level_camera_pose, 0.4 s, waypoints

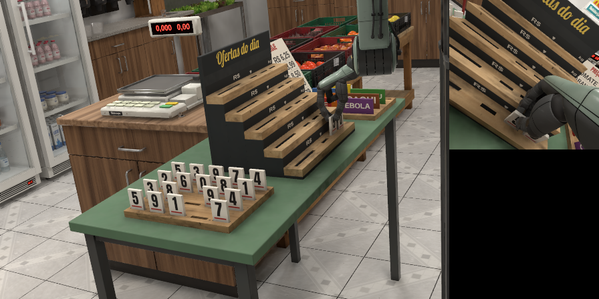R 274 523 1755, -6 100 0, -86 -5 50, 4, tips 20 45 149, 31 68 150, 8 68 149, -13 52 68. Base. Camera 1391, -4 32 95, 99 13 0
R569631689494600500414495550004t500500500i500500500m500500500r500500500 B500500500

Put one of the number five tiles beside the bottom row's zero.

R569631689494600500414495550008t500498500i500502500m500501500
